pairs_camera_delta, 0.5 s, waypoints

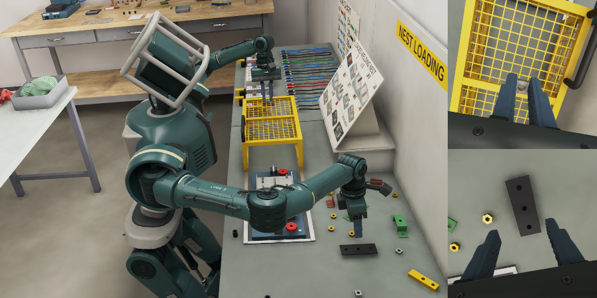R 379 220 1254, 21 84 51, -6 53 -85, 56. L 168 -194 1678, 10 94 34, -99 8 7, 15. Base. Camera 986, -11 -84 -52

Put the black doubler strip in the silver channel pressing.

R: position x=-2 y=-1 z=+0 rotation rx=+0.0 ry=+0.0 rz=-0.1 | L: position x=-2 y=-1 z=+0 rotation rx=+0.0 ry=+0.1 rz=-0.1 grip=-15 | base forward=+13 left=+0 turn_left=-0.1
